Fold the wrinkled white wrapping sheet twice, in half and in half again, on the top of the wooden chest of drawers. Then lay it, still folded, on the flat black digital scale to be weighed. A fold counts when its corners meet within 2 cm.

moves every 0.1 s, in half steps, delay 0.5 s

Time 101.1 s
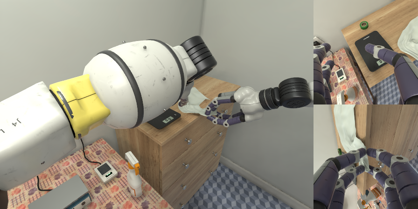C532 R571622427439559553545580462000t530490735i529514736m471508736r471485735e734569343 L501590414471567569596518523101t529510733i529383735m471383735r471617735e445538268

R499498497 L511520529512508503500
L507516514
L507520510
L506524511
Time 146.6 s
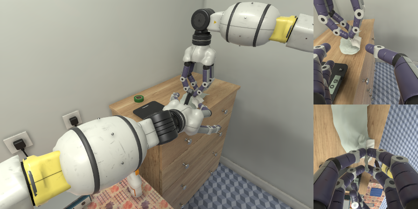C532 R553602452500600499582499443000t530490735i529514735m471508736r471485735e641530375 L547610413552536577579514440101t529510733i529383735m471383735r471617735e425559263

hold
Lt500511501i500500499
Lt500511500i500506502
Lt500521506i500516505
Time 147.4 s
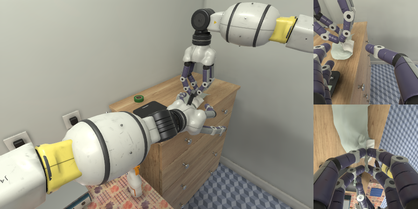C532 R553602452500600499582499443000t530490735i529514735m471508736r471485735e641530375 L553611414559534574574513434103t529512733i529383734m471383735r471617735e430554265

Lt500524501i500516503
Lt500524499i500516502
Lt500524498i500516502
Lt500520498i500516501
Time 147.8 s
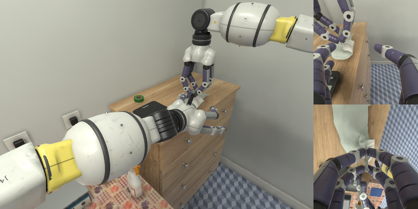C532 R553602452500600499582499443000t530490735i529514735m471508736r471485735e641530375 L553611414559534573574513434114t529540738i529400739m471383735r471617735e430554265

Lt500514498i500516500
Lt500510499i500516500
Lt500507500i500516499
Lt500505500i500516499
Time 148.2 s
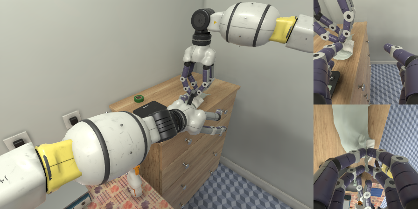C532 R553602452500600499582499443000t530490735i529514735m471508736r471485735e641530375 L553611414559534574574513434125t529570740i529419743m471383735r471617735e430554265

Lt500505500i500516498
Lt500506500i500516498
Lt500506500i500516497
Lt500506500i500515497
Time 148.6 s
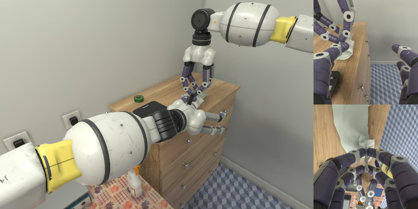C532 R553602452500600499582499443000t530490735i529514735m471508736r471485735e641530375 L553611414559534574574513434127t529592738i529439744m471383735r471617735e430554265

Lt500506499i500515496
Lt500507499i500515496
Lt500507498i500515495
Lt500506499i500515495
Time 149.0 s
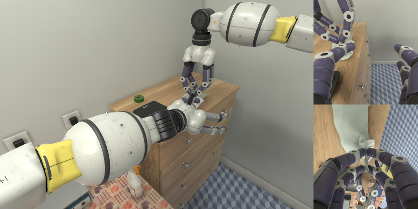C532 R553602452500600499582499443000t530490735i529514735m471508736r471485735e641530375 L553611414559534574574513434116t529600738i529458742m471383735r471617735e430554265

Lt500506499i500514494
Lt500505499i500514494
Lt500506498i500514493
Lt500507498i500514493
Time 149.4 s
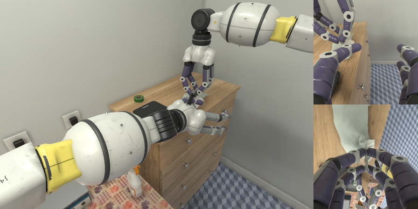C532 R553602452500600499582499443000t530490735i529514735m471508736r471485735e641530375 L553611414559534574574513434105t529608737i529477738m471383735r471617735e430554265

Li500513492
Li500513492
Lt500501500i500513492
Li500512492
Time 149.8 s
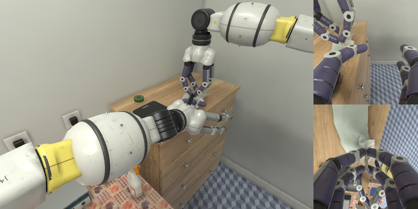C532 R553602452500600499582499443000t530490735i529514735m471508736r471485735e641530375 L553611414559534574574513434095t529616736i529495731m471383735r471617735e430554265

Li500511491
Li500508493
Lt500501499i500505494
Li500504495
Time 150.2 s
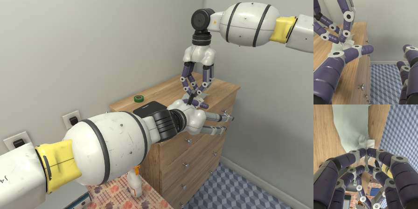C532 R553602452500600499582499443000t530490735i529514735m471508736r471485735e641530375 L553611414559534574574513434086t529623734i529511722m471383735r471617735e430554265

Li500503495
Li500503495
Lt500501500i500502495
Li500502495
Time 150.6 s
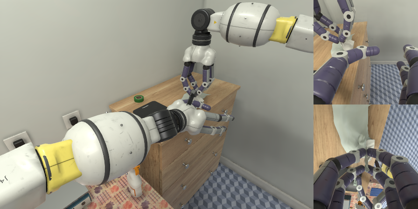C532 R553602452500600499582499443000t530490735i529514735m471508736r471485735e641530375 L553611414559534574574513434073t529623734i529525712m471383735r471617735e430554265

Li500502495
Li500502495
Li500502495
Li500502495
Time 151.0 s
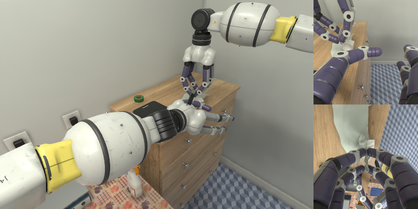C532 R553602451500600499582499443000t530490735i529514735m471508736r471485735e641530375 L553611414559534574574513434070t529624733i529529706m471383735r471617735e430554265

Li500501495
Li500501495
Li500501495
Li500501495
Li500501495
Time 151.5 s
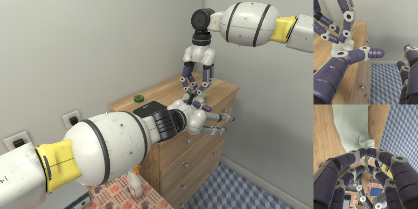C532 R553602451500600499582499443000t530490735i529514735m471508736r471485735e641530375 L553611414559534574574513434067t529625733i529533696m471383735r471617735e430554265

Li500501495
Li500501495
Li500501495
Li500501495
Li500501495
Li500501495
Li500500495
Li500500495
